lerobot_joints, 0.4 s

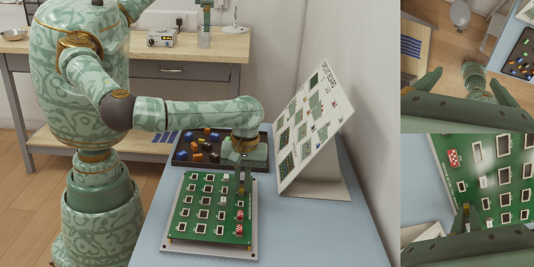R joints 85 60 -81 77 -128 103 80, 537 -443 55, 0 0 -100, -100 9 0, 11. L joints 135 46 -98 107 162 -124 105, 427 211 317, 0 0 -100, 0 -100 0, 110. Torso joints 298. Base. Camera 461 -1264 654, -3 88 -48, 100 4 0
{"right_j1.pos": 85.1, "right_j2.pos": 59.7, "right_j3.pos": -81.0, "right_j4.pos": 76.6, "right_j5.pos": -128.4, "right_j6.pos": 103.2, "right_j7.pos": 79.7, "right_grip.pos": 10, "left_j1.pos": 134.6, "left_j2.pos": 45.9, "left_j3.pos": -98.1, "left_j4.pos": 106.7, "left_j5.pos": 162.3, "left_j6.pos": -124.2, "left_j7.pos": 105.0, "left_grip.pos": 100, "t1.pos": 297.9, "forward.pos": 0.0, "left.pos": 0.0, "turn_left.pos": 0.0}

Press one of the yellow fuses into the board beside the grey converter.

{"right_j1.pos": 83.5, "right_j2.pos": 59.3, "right_j3.pos": -80.7, "right_j4.pos": 75.6, "right_j5.pos": -128.0, "right_j6.pos": 101.3, "right_j7.pos": 80.0, "right_grip.pos": 0, "left_j1.pos": 134.6, "left_j2.pos": 45.5, "left_j3.pos": -98.2, "left_j4.pos": 106.2, "left_j5.pos": 162.3, "left_j6.pos": -124.3, "left_j7.pos": 104.9, "left_grip.pos": 100, "t1.pos": 297.5, "forward.pos": 0.0, "left.pos": 0.2, "turn_left.pos": 0.0}
